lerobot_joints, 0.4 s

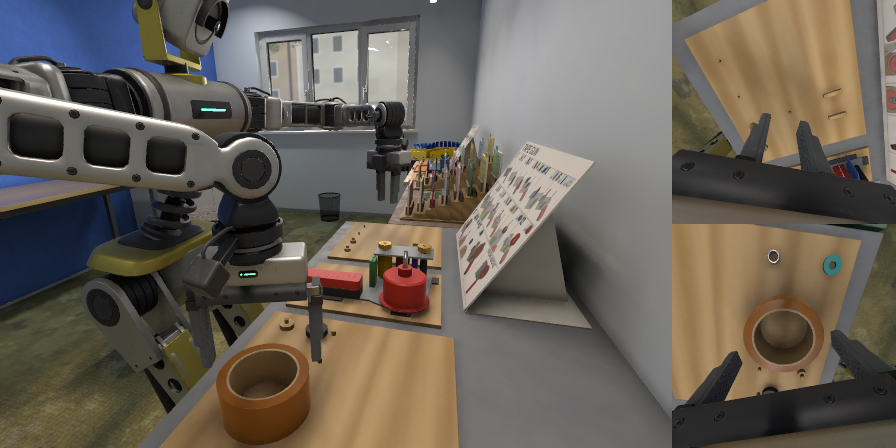R joints 97 72 -111 121 -96 76 -62, 360 -301 75, 1 0 -100, -94 -35 -1, 110. L joints 84 65 -86 112 -93 90 -76, 404 291 121, 0 1 -100, 85 -53 0, 33. Torso joints 380. Base. Camera 542 -583 323, -29 91 -30, 95 30 -2
{"right_j1.pos": 97.5, "right_j2.pos": 71.9, "right_j3.pos": -111.4, "right_j4.pos": 120.7, "right_j5.pos": -95.6, "right_j6.pos": 76.2, "right_j7.pos": -61.6, "right_grip.pos": 100, "left_j1.pos": 83.9, "left_j2.pos": 65.4, "left_j3.pos": -85.7, "left_j4.pos": 111.9, "left_j5.pos": -92.9, "left_j6.pos": 90.1, "left_j7.pos": -75.9, "left_grip.pos": 30, "t1.pos": 379.5, "forward.pos": 0.0, "left.pos": 0.0, "turn_left.pos": 0.0}

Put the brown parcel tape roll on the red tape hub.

{"right_j1.pos": 96.9, "right_j2.pos": 72.0, "right_j3.pos": -111.7, "right_j4.pos": 120.5, "right_j5.pos": -96.1, "right_j6.pos": 75.9, "right_j7.pos": -61.7, "right_grip.pos": 100, "left_j1.pos": 83.9, "left_j2.pos": 65.4, "left_j3.pos": -85.7, "left_j4.pos": 111.9, "left_j5.pos": -92.9, "left_j6.pos": 90.1, "left_j7.pos": -75.9, "left_grip.pos": 30, "t1.pos": 379.4, "forward.pos": 0.1, "left.pos": 0.0, "turn_left.pos": 0.0}
